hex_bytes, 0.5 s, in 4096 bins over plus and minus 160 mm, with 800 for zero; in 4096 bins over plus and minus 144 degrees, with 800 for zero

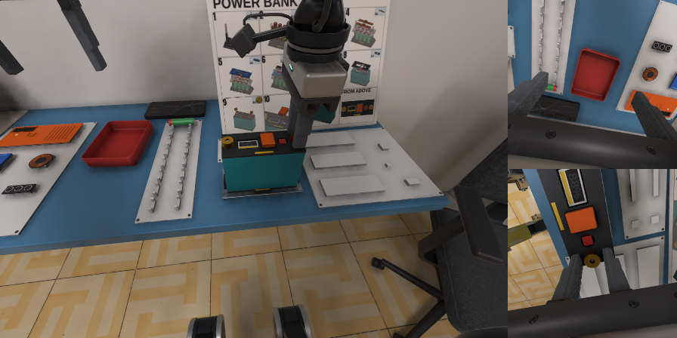R 71 208 269, 0 100 1, -10 -1 99, 28. L -293 113 315, 0 100 0, -99 0 -11, 110. Base. Camera 327, 0 74 67, 100 0 0

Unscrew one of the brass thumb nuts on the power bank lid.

8008008008028016FCDC3800800800800800800000800800800
